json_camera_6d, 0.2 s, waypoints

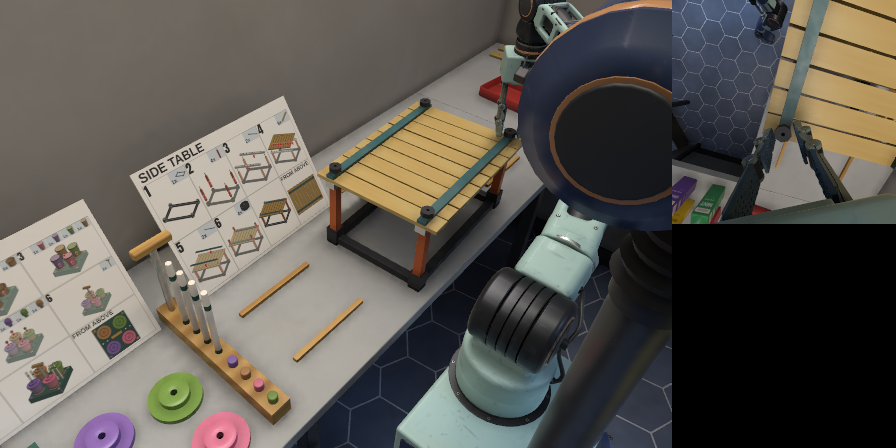R 403 -224 1214, 1 74 67, -99 -10 12, 34. Base. Camera 880, 0 -74 -67
{"arm": {"position": [0.403, -0.224, 1.214], "rotation": [-0.149, 0.667, -0.730, -0.989, -0.095, 0.115], "gripper": 0.034}, "base": [0.000, 0.000, 0.000]}

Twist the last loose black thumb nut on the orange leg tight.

{"arm": {"position": [0.403, -0.223, 1.214], "rotation": [-0.155, 0.667, -0.729, -0.988, -0.099, 0.119], "gripper": 0.001}, "base": [0.000, 0.000, 0.000]}
